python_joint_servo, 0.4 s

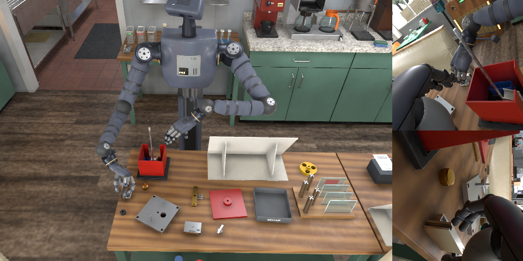R joints 20 24 -3 70 69 -62 -117, 611 -300 822, 61 -3 -79, 5 100 0, 44, tips 15 17 125, 24 76 125, 6 75 125, -10 40 66, -22 39 60. L joints 55 34 -75 120 47 -49 26, 427 -51 1004, 6 -27 -96, -49 83 -26, 96, tips 15 12 123, 21 -106 124, 4 -106 125, -13 -107 122, -28 -104 102. Torso joints 781. Base. Camera 1528 59 2000, -76 -1 -65, -2 100 1
right.servo_j([0.344, 0.425, -0.053, 1.216, 1.200, -1.090, -2.046])
right.gripper.move(0.044)
right.move_thumb(0.015, 0.017, 0.125)
right.move_index(0.024, 0.076, 0.125)
right.move_middle(0.006, 0.075, 0.125)
right.move_ring(-0.010, 0.040, 0.066)
right.move_little(-0.022, 0.039, 0.060)
left.servo_j([0.961, 0.599, -1.301, 2.100, 0.813, -0.853, 0.453])
left.gripper.move(0.096)
left.move_thumb(0.015, 0.012, 0.123)
left.move_index(0.021, -0.106, 0.124)
left.move_middle(0.004, -0.106, 0.125)
left.move_ring(-0.013, -0.107, 0.122)
left.move_little(-0.028, -0.104, 0.102)
torso.move(0.781)
base.move(0.000, 0.000, 0.000)

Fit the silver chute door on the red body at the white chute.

right.servo_j([0.348, 0.416, -0.056, 1.186, 1.202, -1.074, -2.072])
right.gripper.move(0.029)
right.move_thumb(0.015, 0.024, 0.124)
right.move_index(0.024, 0.071, 0.125)
right.move_middle(0.006, 0.070, 0.125)
right.move_ring(-0.010, 0.040, 0.065)
right.move_little(-0.021, 0.039, 0.059)
left.servo_j([0.961, 0.599, -1.301, 2.099, 0.815, -0.852, 0.452])
